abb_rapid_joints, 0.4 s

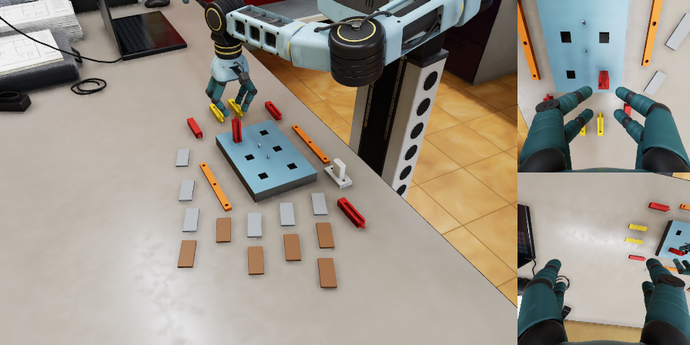R joints 102 82 -79 116 -78 109 126, 382 -360 313, 0 0 -100, 0 100 0, 112, tips 19 -66 131, 19 66 131, -19 66 131, -19 -66 131. L joints 76 4 -87 84 -104 90 70, 420 -72 124, 0 -1 -100, 99 -17 0, 30, tips 18 23 131, 19 -23 131, -19 -23 131, -19 23 131. Torso joints 674. Camera 869 690 680, -42 -62 -66, -82 58 -2
T_ROB_R: MoveAbsJ [101.5,82.3,-79.4,116.3,-78.5,108.9,126.0], vmax, fine, tool0;
T_ROB_R: g_MoveTo 111.7;
T_ROB_R: Set_thumb [18.6,-65.9,131.1];
T_ROB_R: Set_index [18.6,65.7,131.2];
T_ROB_R: Set_middle [-18.6,65.7,131.2];
T_ROB_R: Set_ring [-18.6,-65.7,131.2];
T_ROB_L: MoveAbsJ [76.4,3.7,-87.2,84.0,-103.7,90.0,70.1], vmax, fine, tool0;
T_ROB_L: g_MoveTo 30.3;
T_ROB_L: Set_thumb [18.2,23.5,130.5];
T_ROB_L: Set_index [18.6,-23.1,130.8];
T_ROB_L: Set_middle [-18.6,-23.1,130.7];
T_ROB_L: Set_ring [-18.6,23.0,130.9];
Set_torso [674.3];

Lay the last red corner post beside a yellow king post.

T_ROB_R: Set_thumb [18.6,-65.8,131.2];
T_ROB_L: MoveAbsJ [74.9,3.0,-88.8,82.3,-105.0,88.5,69.5], vmax, fine, tool0;
T_ROB_L: g_MoveTo 22.4;
T_ROB_L: Set_thumb [18.2,20.0,130.5];
T_ROB_L: Set_index [18.6,-19.5,130.8];
T_ROB_L: Set_middle [-18.6,-20.7,130.7];
T_ROB_L: Set_ring [-18.6,19.0,130.9];
